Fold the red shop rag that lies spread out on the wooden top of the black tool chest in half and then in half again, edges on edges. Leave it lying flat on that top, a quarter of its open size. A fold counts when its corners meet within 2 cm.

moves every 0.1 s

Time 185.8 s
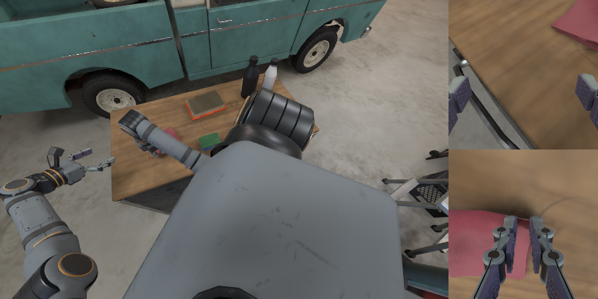C562 R429650327492599507422498438014e503621290 L378638318529555579594499466106e427590227

R503507496
R504507495
R503506496
R503506497
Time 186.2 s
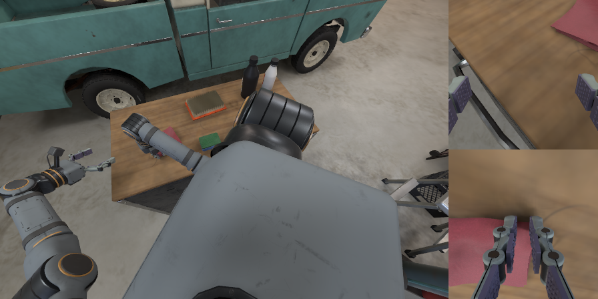C562 R430653326492599507422498438014e504621288 L378638318529555579594499466106e427590227

R502504498
R502504498
hold
hold
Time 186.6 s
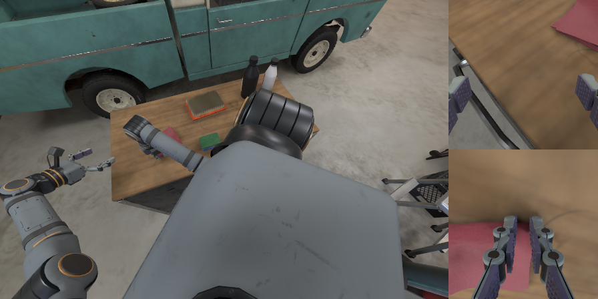C562 R430654325492599507422498438014e505621288 L378638318529555579594499466106e427590227

hold
R501495499
R501489500500500500503
R500482504499500502500
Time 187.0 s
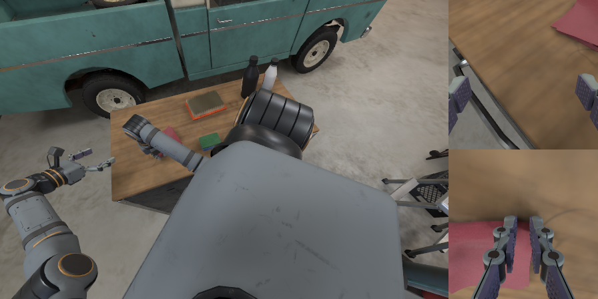C562 R430652326492599507422498438014e505621288 L378638318529555579594499466106e427590227

R501476509498501504511
R501474519497501506500
R501475530496502506520
R500481544495502505500
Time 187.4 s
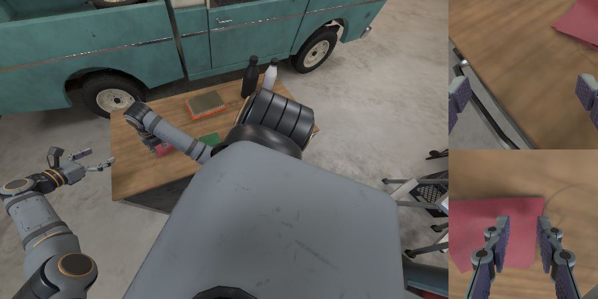C562 R430645332486599504421492439035e506621298 L378638318529555579594499466106e427590227

R498487553495503503524
R498493557496503501500
R498495555496503500514
R499496547497503500500
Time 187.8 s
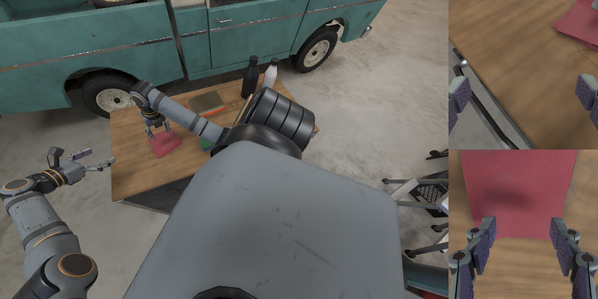C562 R429643350485599499420488442062e508615318 L378638318529555579594499466106e427590226

R499496537
R500497523
hold
hold
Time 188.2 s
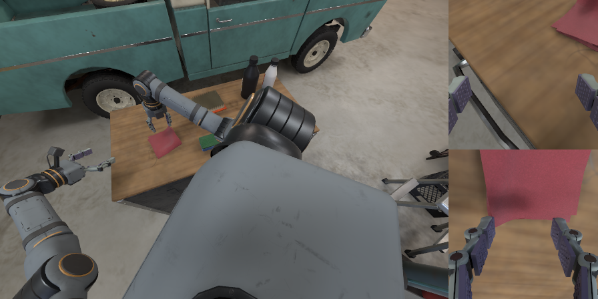C562 R429642358485599498419487443062e508610325 L378638318529555579594499466106e427590226

hold
hold
R498505500498500501500
R496511500496500502500
R496515500
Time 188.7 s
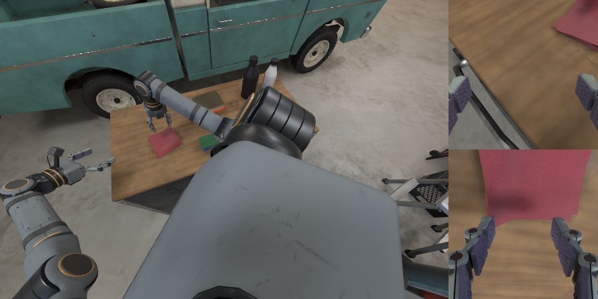C562 R428643358485599497419486443062e507610326 L378638318529555579594499466106e427590226

R497515500
R500513500
R502511500
R504509500
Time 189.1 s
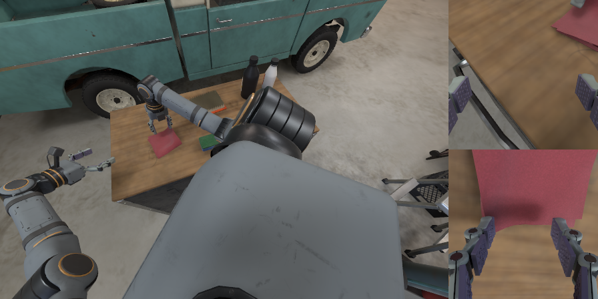C562 R427649359483598495419483444062e508610325 L378638318529555579594499466106e427590226

R504509500
R504508500
R503507500
R502505500
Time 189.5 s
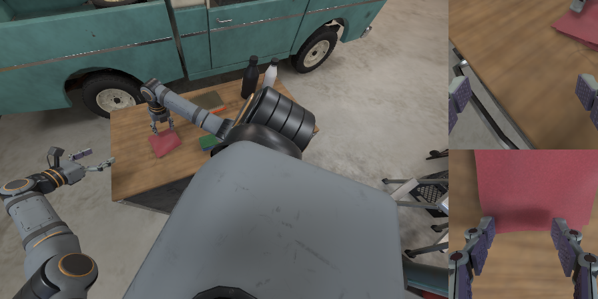C562 R428652359483598495419483444062e509611325 L378638318529555579594499466106e427590226

hold
R501501499
hold
hold
R501499499
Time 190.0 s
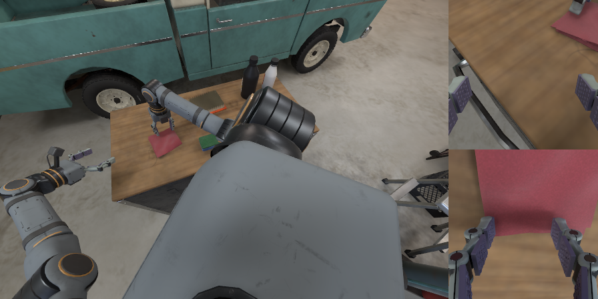C562 R428653359483598495419483444062e509611325 L378638318529555579594499466106e427590226

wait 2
R501496499
R501492499
R502486500
R502479500500500501508
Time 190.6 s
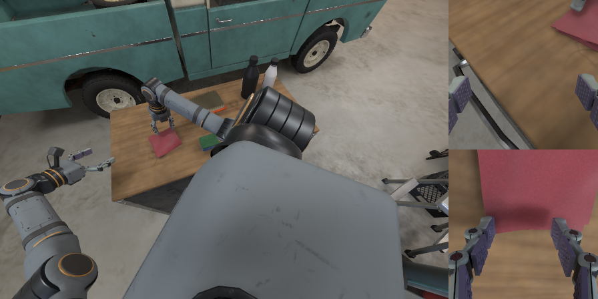C562 R429651360483598495419483444062e509611325 L378638318529555579594499466106e427590226

R501469502
R500461504500500500520
R499455507
R498455508500500500523
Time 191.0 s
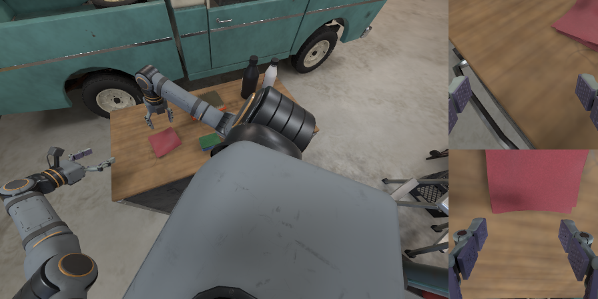C562 R428639361483598495419483444084e508608329 L378638318529555579594499466106e427590226

R497459509500500500500
R498467508
R499479505
R500488502
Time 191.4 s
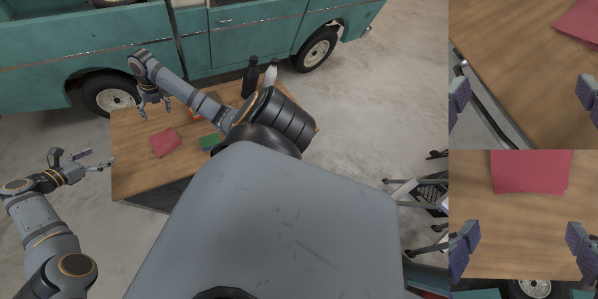C562 R427629364483598495419483444090e505604333 L378638318529555579594499466106e427590226

hold
hold
hold
hold
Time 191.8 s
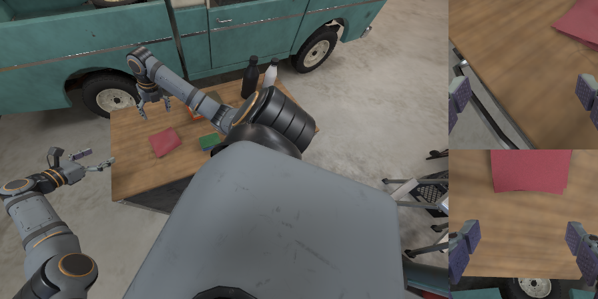C562 R427628364483598495419483444090e505603334 L378638318529555579594499466106e427590226

hold
hold
hold
hold
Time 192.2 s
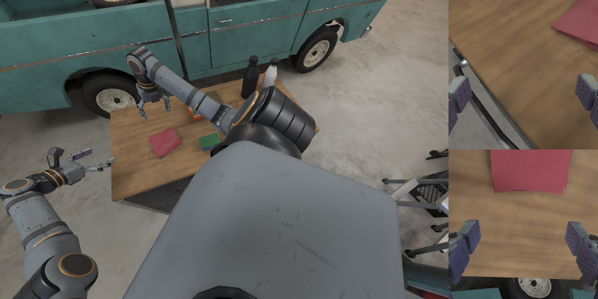C562 R427628364483598495419483444090e505603334 L378638318529555579594499466106e427590226

done
